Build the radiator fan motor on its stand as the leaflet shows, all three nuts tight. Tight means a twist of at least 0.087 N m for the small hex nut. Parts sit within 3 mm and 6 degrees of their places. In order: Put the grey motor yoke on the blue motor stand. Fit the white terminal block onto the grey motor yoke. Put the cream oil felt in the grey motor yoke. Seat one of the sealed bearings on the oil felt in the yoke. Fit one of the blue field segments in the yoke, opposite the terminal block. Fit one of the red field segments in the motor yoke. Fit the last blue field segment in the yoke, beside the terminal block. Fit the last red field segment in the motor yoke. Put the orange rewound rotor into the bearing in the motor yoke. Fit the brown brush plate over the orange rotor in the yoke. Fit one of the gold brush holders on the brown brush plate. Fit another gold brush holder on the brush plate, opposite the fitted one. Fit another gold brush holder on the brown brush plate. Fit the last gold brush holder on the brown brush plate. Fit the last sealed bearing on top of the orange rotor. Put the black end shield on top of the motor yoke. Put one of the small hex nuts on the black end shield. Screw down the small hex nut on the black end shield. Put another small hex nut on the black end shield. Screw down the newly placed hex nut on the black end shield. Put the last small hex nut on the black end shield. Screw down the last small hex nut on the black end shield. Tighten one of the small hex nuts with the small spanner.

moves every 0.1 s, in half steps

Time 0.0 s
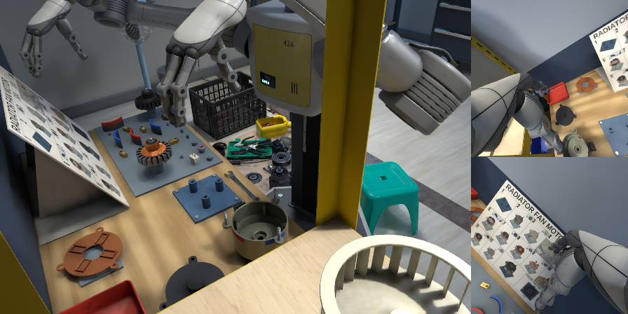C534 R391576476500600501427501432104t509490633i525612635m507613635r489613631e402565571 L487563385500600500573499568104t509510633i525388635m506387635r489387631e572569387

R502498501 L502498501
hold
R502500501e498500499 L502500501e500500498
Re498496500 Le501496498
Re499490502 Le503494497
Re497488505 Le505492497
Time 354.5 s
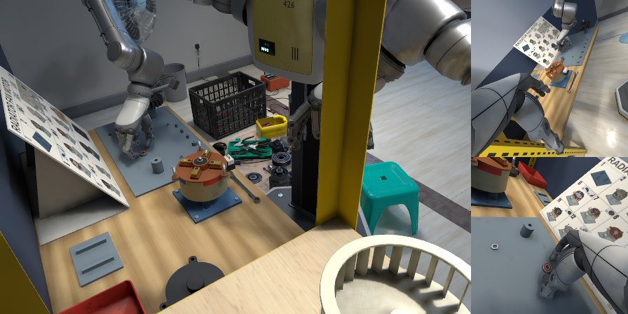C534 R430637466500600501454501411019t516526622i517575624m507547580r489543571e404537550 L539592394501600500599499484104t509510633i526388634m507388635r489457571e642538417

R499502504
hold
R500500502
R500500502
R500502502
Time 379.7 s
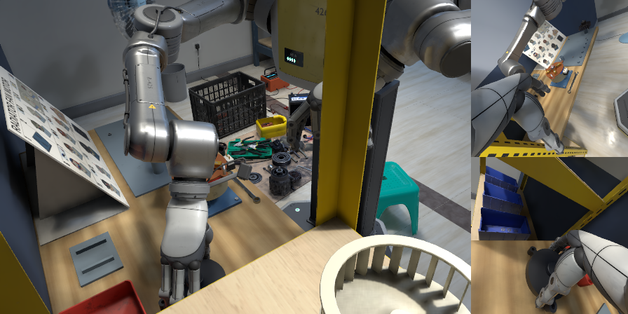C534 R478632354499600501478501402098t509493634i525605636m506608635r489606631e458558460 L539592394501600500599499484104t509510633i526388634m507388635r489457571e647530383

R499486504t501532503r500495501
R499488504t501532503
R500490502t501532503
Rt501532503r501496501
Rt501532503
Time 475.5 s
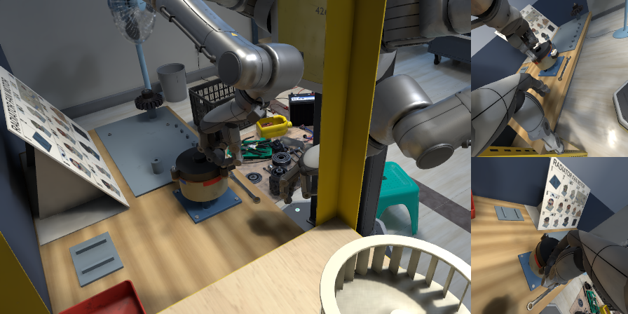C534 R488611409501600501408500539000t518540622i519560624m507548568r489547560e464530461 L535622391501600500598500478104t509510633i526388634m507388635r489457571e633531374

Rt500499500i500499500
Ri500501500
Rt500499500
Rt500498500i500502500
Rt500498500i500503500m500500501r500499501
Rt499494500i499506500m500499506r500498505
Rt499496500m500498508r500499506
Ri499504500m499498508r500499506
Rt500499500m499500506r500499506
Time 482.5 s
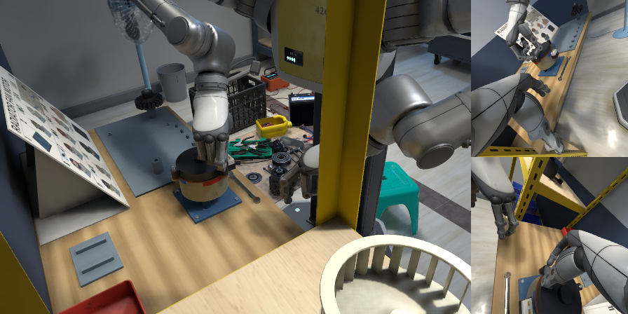C534 R489611408500600501484501401000t518541622i519560624m507548571r489546563e437523491 L536622391501600500598500478104t509510633i526388634m507388635r489457571e633531374

R501500504500532500500t501508497m500501497r500501498
R499500504500534502500
R499502502500534502500
R499500502500534500500
R499500504500534500500
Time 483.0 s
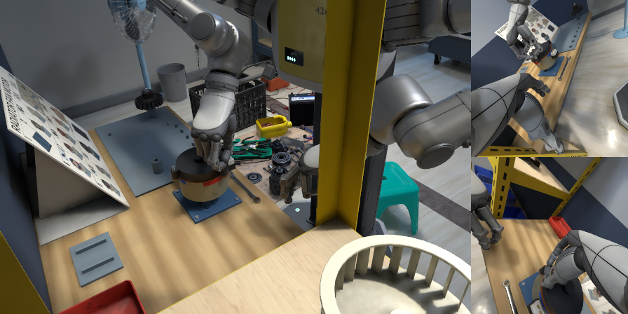C534 R488611408500600501454501411000t518541622i519560624m507549568r489547561e442521485 L536622391500600500598500478104t509510633i526388634m507388635r489457571e633531374

R499500504500534502500
R501500504500534502500
R501500504500534500500
R499500504500536500500
R499500504500536502500
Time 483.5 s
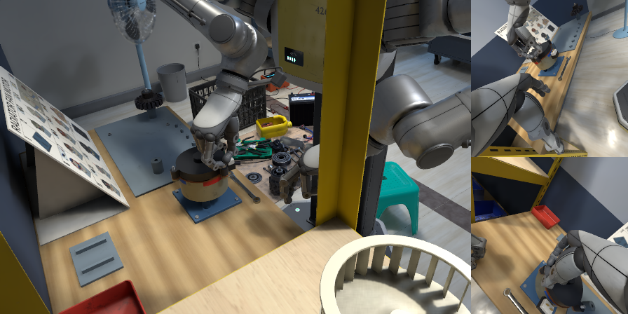C534 R488611409501600501428501431000t518541622i519560624m507549568r489547561e449520478 L535622391501600500598500478104t509510633i526388634m507388635r489457571e633531374

R501500504500536502500
R501502504500536500500
R501500504500534500500
R501500504500534500500
R499502502500536500500
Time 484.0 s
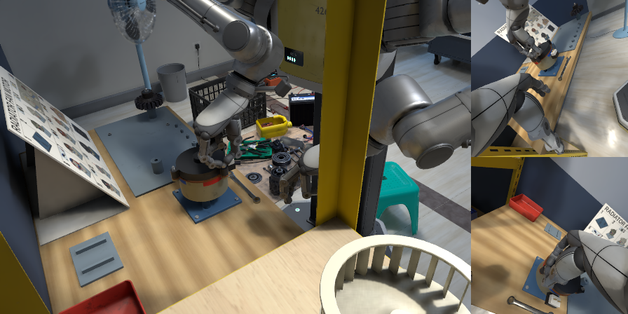C534 R488611409501600501409501458000t518541622i519560624m507549568r489547561e455521472 L535622391501600500598500478104t509510633i526388634m507388635r489457571e633531374

R499502502500536500500
R501500504500534500500
R500500502500534500500
R500502502500532500500
R500502502500532500500
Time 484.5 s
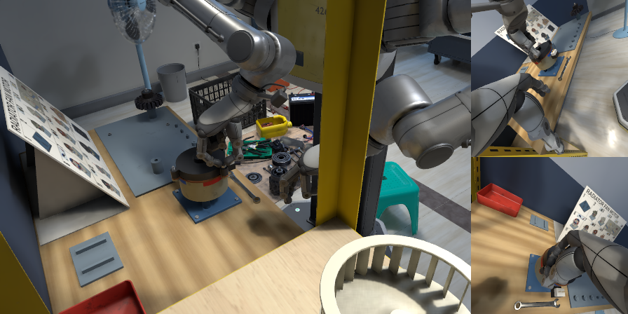C534 R488611409501600500401501490000t518541622i519560624m507549568r489547561e459524467 L535622391501600500598500478104t509510633i526388634m507388635r489457571e633531374

R500500502500532500500
R500500502500532500500
R499502502500532500500
R499502502500530500500
R500500502500528500500
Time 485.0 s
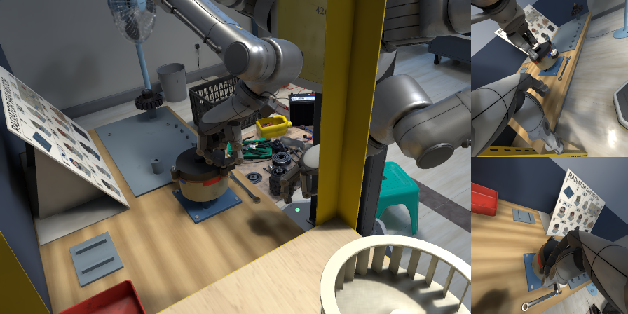C534 R488611409501600500402501520000t518541622i519560624m507549568r489547561e463527463 L536622391500600500598500478104t509510633i526388634m507388635r489457571e633531374

R500500502500528500500
R499502502500528500500
R499502502500522500500
hold
hold
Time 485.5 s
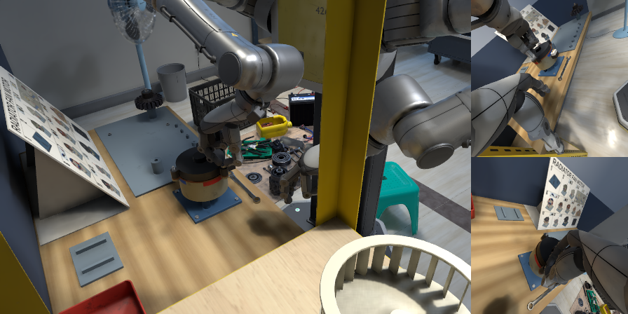C534 R488611409501600500408500540000t518541622i519560624m507549568r489547561e464530461 L536622391500600500598500478104t509510633i526388634m507388635r489457571e633531374

R499498502
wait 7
Rt501508497i501494497r500500499
Rt500504499i500497499
Rt500499500i500501500r500500501
R501498504r500500501
Rt500499500
Rt500498500i500502500m500500501r500499501
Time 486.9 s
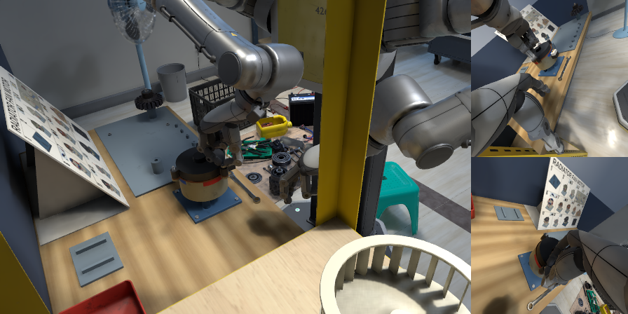C534 R488611409501600500408501539000t518540622i519561624m507549568r489547561e464529461 L535622391501600500598500478104t509510633i526388634m507388635r489457571e633531374

Rt499495500i499505500m500499506r500498505
Rt499495500i499506500r500497507
Rm500500506r500498507
Rm500500503r500499505
Rt500499500m500500502
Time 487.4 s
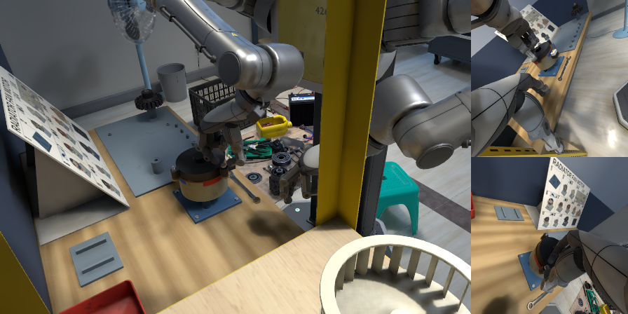C534 R488611409501600500408501539007t517535622i518567624m507548575r489543570e464529461 L535622391501600500598500478104t509510633i526388634m507388635r489457571e633531374

R499500502500494500500m500500502r500500502
R499502502500482500500m500500502
R499500502500474500500m500500502
R499498504500472500500m500500502
R501498504500470500500m500500502
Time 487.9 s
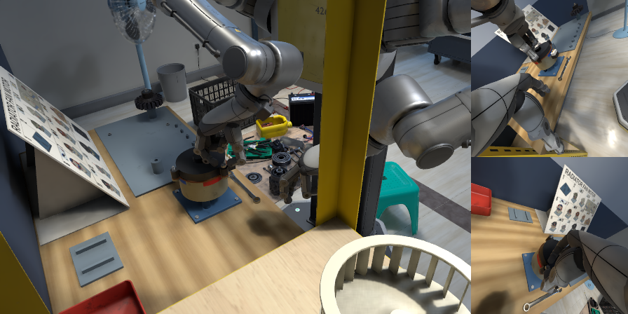C534 R488612409501600501402500520007t517534622i518567624m507547578r489543571e463528463 L535622391500600500598500478104t509510633i526388634m507388635r489457571e633531374

R500498502498470500500m500500502
R500498502498470500500m500500502
R499498504500470500500
R499498504500468500500
R501498504500466500500
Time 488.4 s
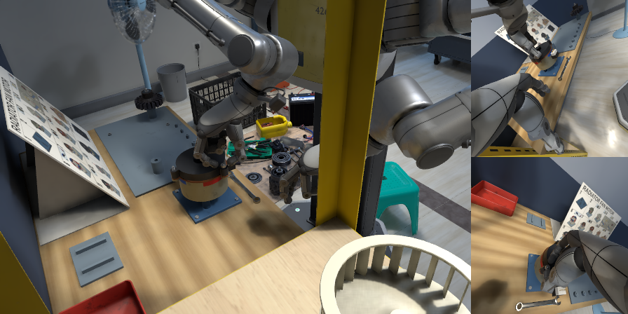C534 R488612409500600501400500490007t517534622i518567624m507547580r489543571e460525466 L535622391500600500598500478104t509510633i526388634m507388635r489457571e633531374

R501498504500466498500
R500498502500468498500
R499498502500468500500
R499498504498466500500
R499498504498466500500
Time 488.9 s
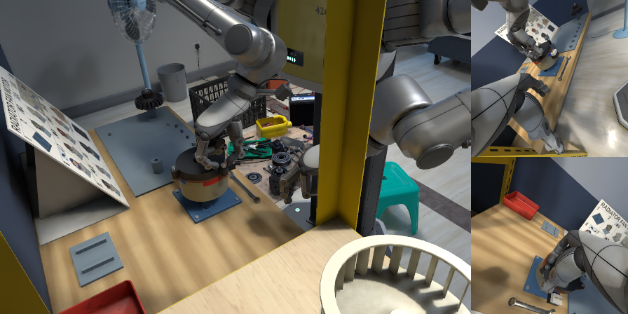C534 R488612409500600501408501462007t517534622i518567624m507547580r489543571e455522471 L535622391500600500598500478104t509510633i526388634m507388635r489457571e633531374

R499498504500466500500
R499496502500464500500
R500498502500464498500
R500498502500466498500
R499498502498466500500
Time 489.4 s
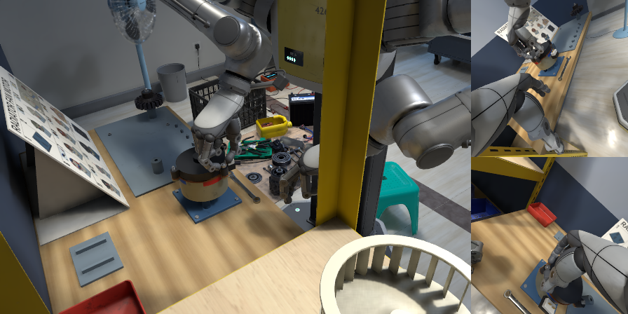C534 R488612409500600501428501431007t517534622i518567624m507547580r489543571e449521477 L535622391500600500598500478104t509510633i526388634m507388635r489457571e633531374

R499498502498466500500
R499498502500466498500
R499498502500466498500
R499498502500466500500
R500498502500466500500
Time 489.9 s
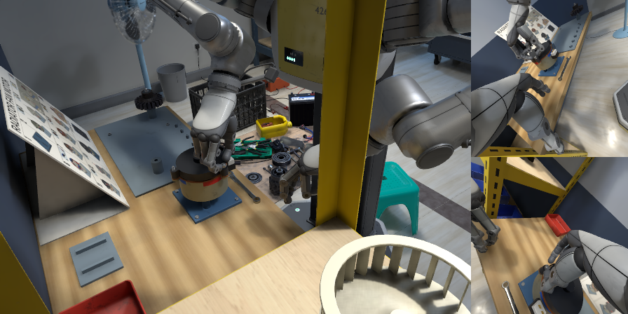C534 R488612408499600501454501411007t517534622i518567624m507547580r489543571e443522484 L535622391500600500598500478104t509510633i526388634m507388635r489457571e633531374

R500498502500466498500
R500498502500468498500
R500498502500468498500
R500498502498470499500e484506520
R499500502498470499500
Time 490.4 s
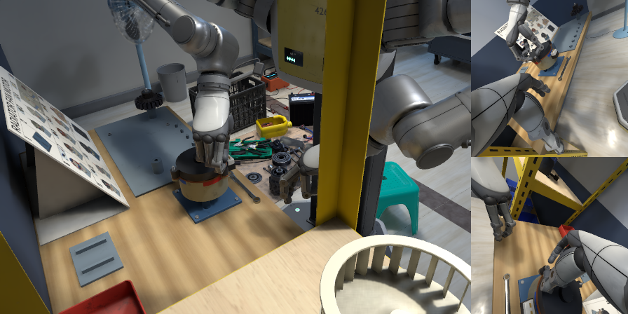C534 R489612408499600501483500401007t517534622i518567624m507547580r489543571e438524490 L535622391501600500598500478104t509510633i526388634m507388635r489457571e633531374

R501498504500470500500
R500498502500472500500
R500498502500472498500
R499498502500472498500
R499498502500480498500
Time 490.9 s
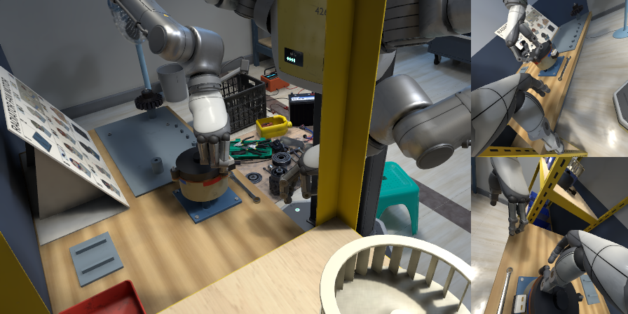C534 R489612408499600501510501401007t517534622i518567624m507547580r489543571e434527494 L535622391500600500598500478104t509510633i526388634m507388635r489457571e633531374

hold
hold
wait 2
Rt500502500i500498500
Rt501505500i501495500
hold
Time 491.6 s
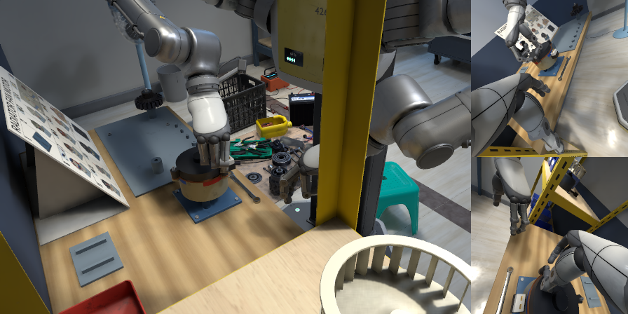C534 R489612408500600501512501401005t517536622i519566624m507547580r489543571e433528495 L535622391501600500598500478104t509510633i526388634m507388635r489457571e633531374

Rt501505500i501495500
Rt501505500i500495500
Rt500501500i500495500
Ri500497500
Rt500504498i500497498
Rt501507498i501496497m500500497r500500497
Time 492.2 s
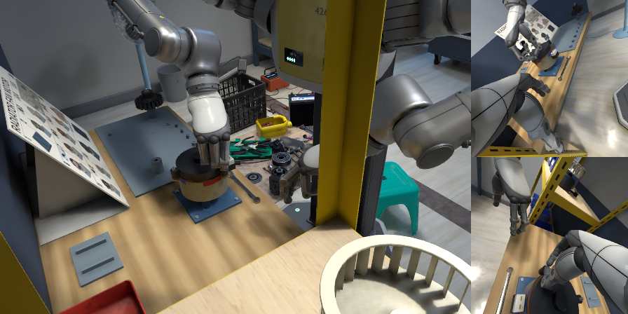C534 R489612408500600501512501401000t518539623i519560624m507547580r489543571e433528495 L535622391500600500598500478104t509510633i526388634m507388635r489457571e633531374

Rt501507498
Rt501506498i501496498m500500496r500500497
Rt500506498m500500497r500500497
Rt500505498m500500497
Rm500500497r500501497
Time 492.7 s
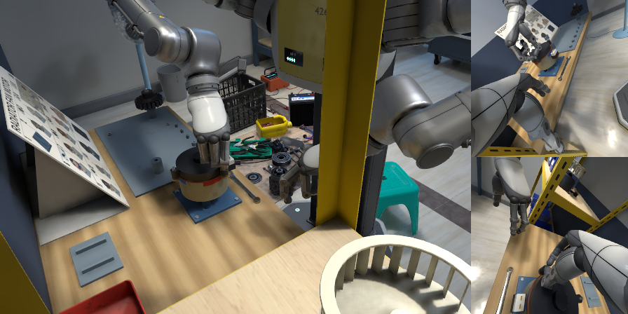C534 R489611408500600501512501401000t518540622i519560624m507548575r489544566e433528495 L535622391501600500598500478104t509510633i526388634m507388635r489457571e633531374

hold
hold
R500500502500502500500
R500500502500512500500
R500500502500522502500
R500500502500528502500
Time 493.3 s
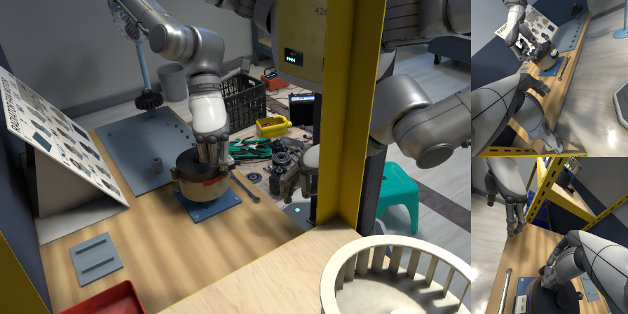C534 R489612408500600501503501400000t518540622i520560623m507547573r489544565e434526494 L535622391501600500598500478104t509510633i526388634m507388635r489457571e633531374

R501500504500530500500
R501500504500530500500
R501500504500530500500
R501502504500530500500t500507498m500500499r500501499
R501500504500532502500
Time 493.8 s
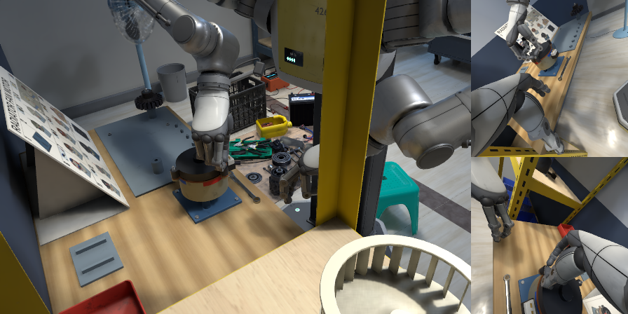C534 R488612408500600501475501403000t518540622i520560623m507547573r489545565e438523490 L535622391501600500598500478104t509510633i526388634m507388635r489457571e633531374

R501500504500534502500t501507498i501495498m500500498r500501498
R500502502500534500500t501507497i501494497
R500502502500534500500t501508497i501493497m500501498r500500498
R500500502500534502500
R501500504500534502500t501509497m500501498r500501498
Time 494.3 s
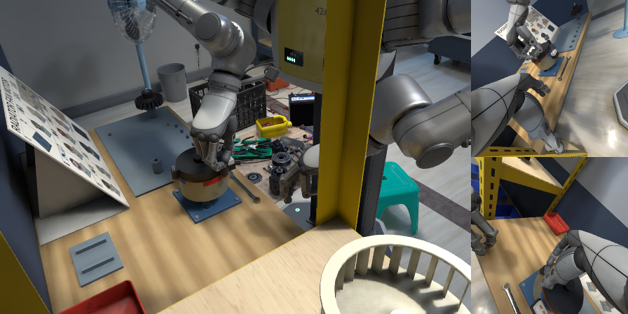C534 R488611408500600501445501416000t518540622i519560624m507548570r489546562e444522483 L535622391501600500598500478104t509510633i526388634m507388635r489457571e633531374

R501500504500534500500
R500502502500536500500
R500502502500536502500
R500500502500536502500
R500500502500536500500
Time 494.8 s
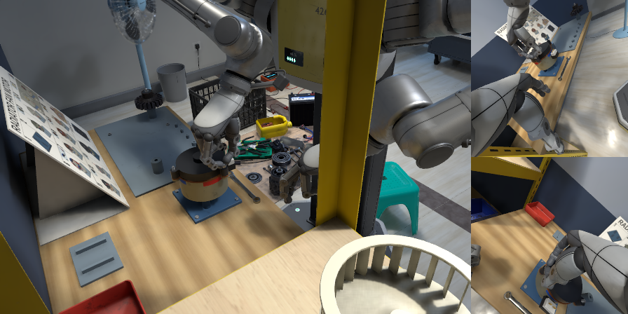C534 R488611408500600501421501439000t518540622i519560624m507549569r489547561e450521476 L536622391501600500598500478104t509510633i526388634m507388635r489457571e633531374

R500502502500534500500
R500502502500534500500
R500500502500536500500
R500500502500536502500
R500502502500536500500
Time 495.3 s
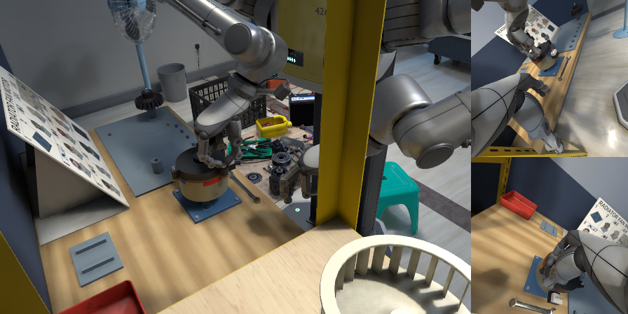C534 R488611409500600501405501468000t518540623i519560624m507549569r489547561e456523470 L535622391501600500598500478104t509510633i526388634m507388635r489457571e633531374

R500502502500534500500
R499502502500534500500
R500502502500534500500
R500500502500532500500
R500502502500532500500
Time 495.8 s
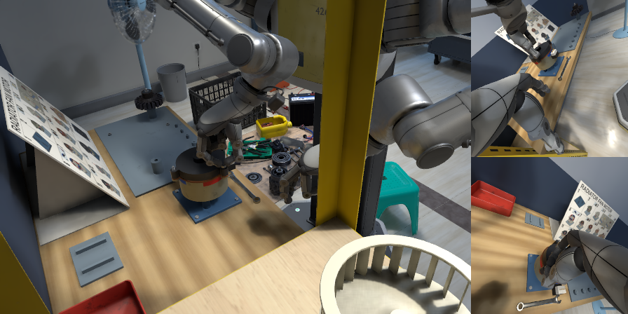C534 R488611409501600500400501500000t518541623i519560624m507549569r489547561e460526466 L536622391501600500598500478104t509510633i526388634m507388635r489457571e633531374

R500502502500532500500
R500500502500530500500
R500500502500530500500
R500502502500530500500
R500502502500528500500
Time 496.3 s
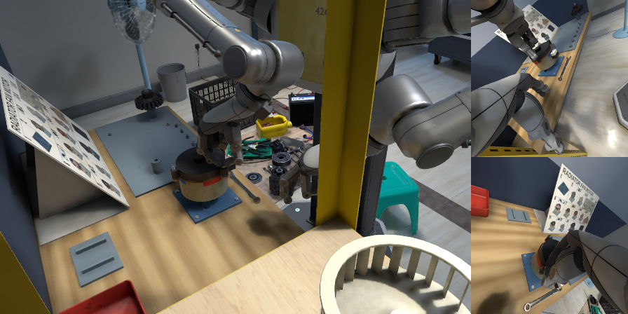C534 R488611409500600500404500529000t518541622i519560624m507549569r489547561e463529462 L535622391501600500598500478104t509510633i526388634m507388635r489457571e633531374

R499500502500524500500t500508497i501492496m500500499
R499500502500514498500t500508497
Rt500509497
Rt500509497
Rt500509496
Rt500506498i501495498
Rt500502499i500498499
Rt500499500i500501500
hold
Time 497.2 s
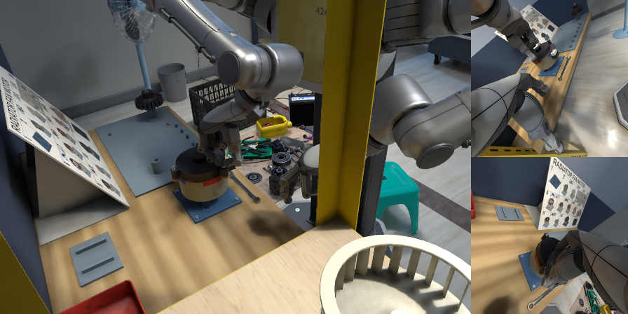C534 R488612409501600500408501539000t518540622i519560624m507549568r489547561e464530462 L535622391501600500598500478104t509510633i526388634m507388635r489457571e633531374

R500500502t500499500i500502500
R500500502t500498500
Rt499496500i499504500
Rt499494500i499506500m500499504r500498503
Rt499496500m500498507r500497507
Rm500498508r500497507
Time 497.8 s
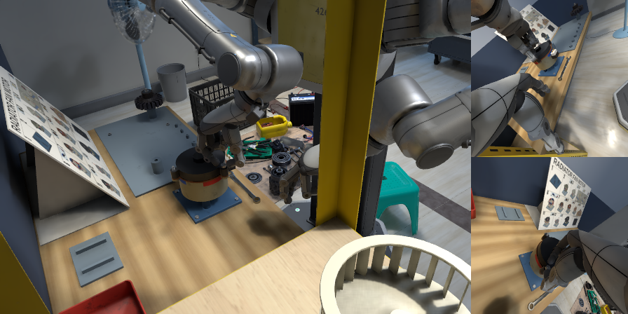C534 R488612409501600500408501539007t517534622i518567624m507547572r489545564e464530462 L535622391501600500598500478104t509510633i526388634m507388635r489457571e633531374

R501498504500498500500m499500507r500499506
R501498504500488500500m499500505r500500504e508484500
R499498504500478500500r500500503e511468503
R499496504500474500500m500500502e506474507
R501496504500472500500
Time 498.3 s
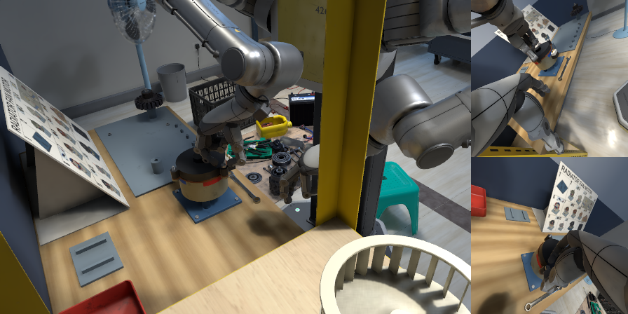C534 R488612409501600500403501526007t517534622i518568624m506546579r489543571e465525463 L536622391500600500598500478104t509510633i526388634m507388635r489457571e633531374

R501498504500470500500
R499498504500470500500
R499498504500468500500
R499498504498468500500
R499498502498468500500
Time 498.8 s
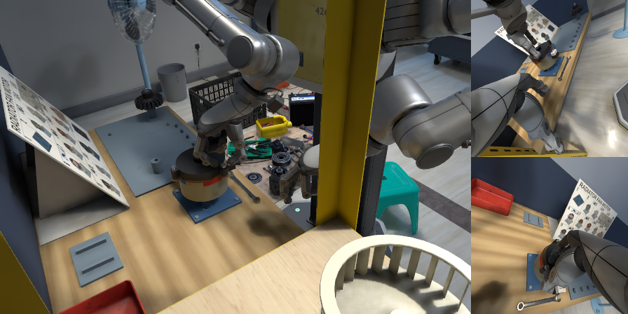C534 R488612409501600501400501496007t517534622i518568624m507546579r489543571e462522466 L535622391501600500598500478104t509510633i526388634m507388635r489457571e633531374

R499498502500468500500
R500500502500468500500e477506514
R499498502500466500500e473508515
R499498502500466500500
R501498504500466500500
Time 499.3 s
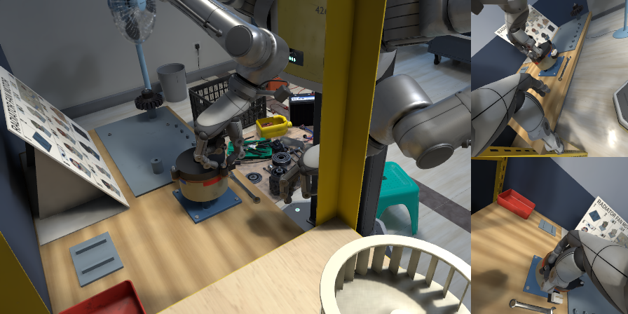C534 R488612409500600501406500465007t517534622i518568624m507546579r489543571e456521471 L535622391500600500598500478104t509510633i526388634m507388635r489457571e633530373

R501500504500466498500
R500498502498466499500
R499498502498466500500
R499498504500464500500
R501498504500464498500
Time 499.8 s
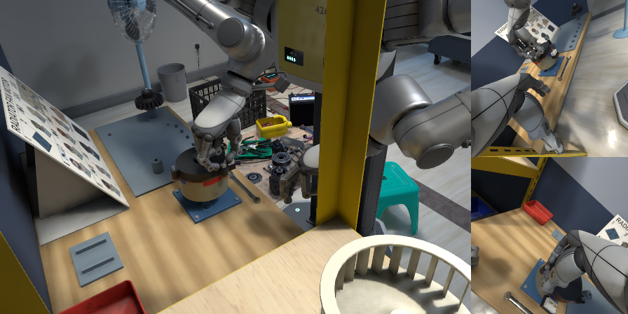C534 R488612409500600501423501436007t517534622i518568624m507547579r489543571e450520477 L535622391500600500598500478104t509510633i526388634m507388635r489457571e633531373

R500498502500466498500
R500498502500466500500
R500498502498466500500
R500498502498466499500
R499498504500466498500
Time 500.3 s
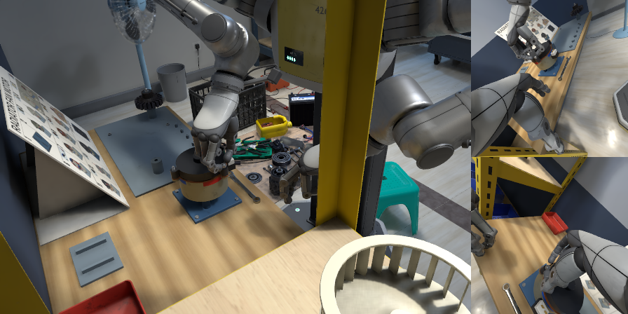C534 R488612408499600501449500414007t517534622i518568624m507547579r489543571e444521483 L536622391500600500598500478104t509510633i526388634m507388635r489457571e633531373

R499498504500466500500
R500498502500468500500
R500500500500468498500
R500500502500468498500
R499498502500470498500
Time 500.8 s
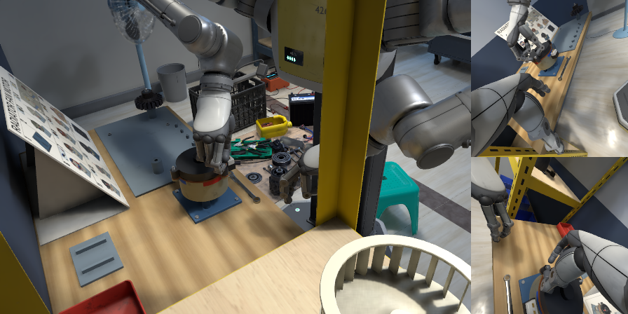C534 R489612408499600501478501403007t517534622i518568624m507547579r489543571e438523489 L535622391500600500598500478104t509510633i526388634m507388635r489457571e633531374

R499496502500470498500
R500498502500470498500e486508518
R500498502498472499500
R500498502498474500500
R499498502500476500500
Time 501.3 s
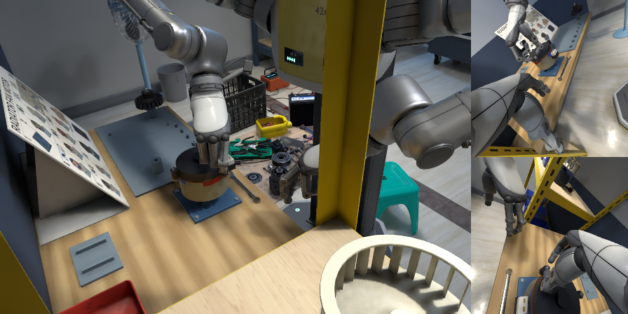C534 R489612408499600500505500400007t517534622i518568624m507547579r489543571e435525494 L536622391500600500598500478104t509510633i526388634m507388635r489457571e633531374

R499498502500486498500
R501500504500496498500
hold
hold
hold
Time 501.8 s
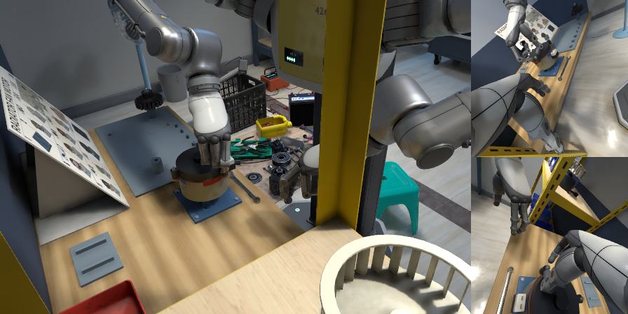C534 R489612408499600500512500401007t517534622i518568624m507547579r489543571e433527495 L536622391501600500598500478104t509510633i526388634m507388635r489457571e633531374

Rt500501500
R499498502t501504500i501496500
Rt501505500i501495500
Rt501505500i501495500
Rt501505500i500495500
Rt501505500i500495500
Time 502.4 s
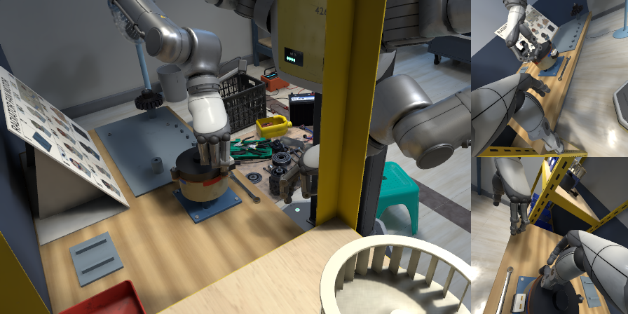C534 R489612408499600500512500401000t518540623i519562624m507547580r489543571e433527495 L535622391501600500598500478104t509510633i526388634m507388635r489457571e633531374

Rt500501500i500495500
Rt500502499i500499499
Rt501505498i501496497m500500499r500500499
Rt501507498i501495497m500500497r500500497
Rt501506498m500500496
Rr500500497
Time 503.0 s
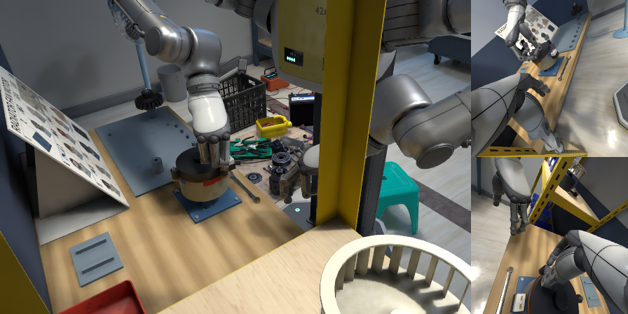C534 R489612408499600500512500401000t518541623i519560624m507547576r489543568e433527495 L535622391501600500598500478104t509510633i526388634m507388635r489457571e633531374

Rm500500497r500501497
Rm500500497
hold
hold
R501500504500502500500
R501500504500512500500
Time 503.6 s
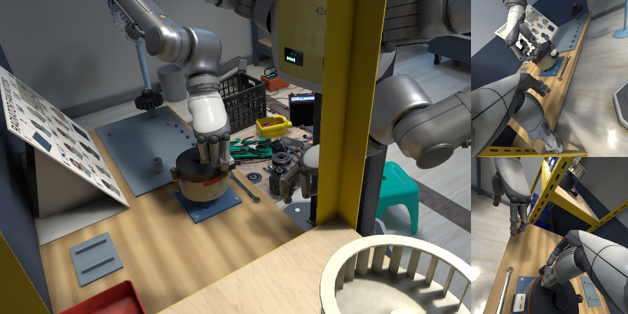C534 R489612408500600500511500401000t518541622i519560624m507547573r489544566e433527495 L535622391501600500598500478104t509510633i526388634m507388635r489457571e633531374

R501500504500522500500m500501499r500501499
R501500504500528500500
R501500504500530500500t501507498m500501499r500501498
R501500504500530502500
R501500504500530502500t501508497i501494497m500500498r500500498
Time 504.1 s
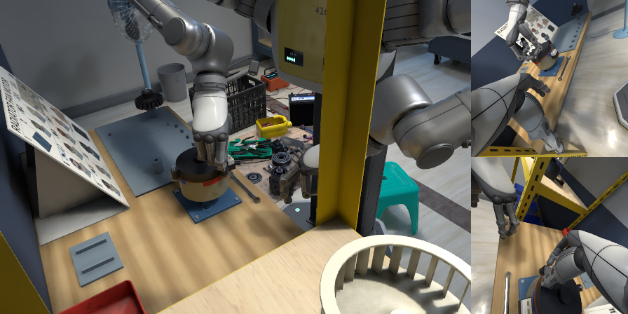C534 R488612408500600501486501401000t518541623i519560624m507548572r489546564e437523491 L535622391501600500598500478104t509510633i526388634m507388635r489457571e633531374

R501502504500532500500
R500500502500532500500t501508497i501493497m500500497r500501498
R500500502500532502500
R501500504500534502500
R501500504500534500500
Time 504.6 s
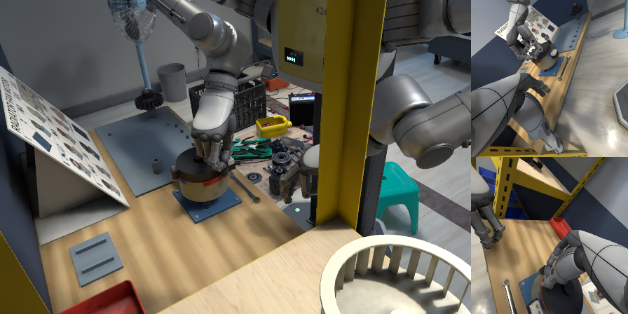C534 R488612408500600501457501410000t518541623i519560624m507548569r489546561e442521485 L536622391501600500598500478104t509510633i526388634m507388635r489457571e633531374

R501500504500534500500
R501500504500534500500
R499500504500536500500t501508497m500501499r500500499
R499500504500536502500
R501500504500536502500
